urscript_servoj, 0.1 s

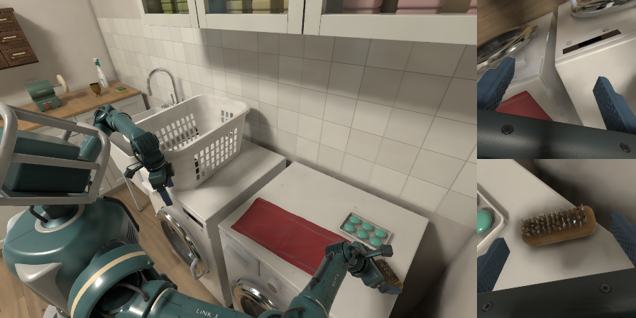R joints 93 66 -110 73 49 -43 -111, 609 -590 898, 62 -44 -65, -59 -81 -1, 110. L joints 118 28 -89 123 -67 86 -121, 311 47 1045, 8 -6 -100, 58 81 0, 86. Torso joints 341. Camera 70 -585 1614, 55 59 -58, 69 -72 -7
servoj([1.6146, 1.1575, -1.9148, 1.2705, 0.8572, -0.7491, -1.9405]) # right
rq_move(0) # right
servoj([2.0536, 0.4965, -1.5460, 2.1410, -1.1608, 1.5057, -2.1111]) # left
rq_move(56) # left
set_torso([0.341])

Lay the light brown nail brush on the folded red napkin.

servoj([1.5729, 1.1175, -1.9184, 1.1731, 0.8993, -0.6657, -1.9913]) # right
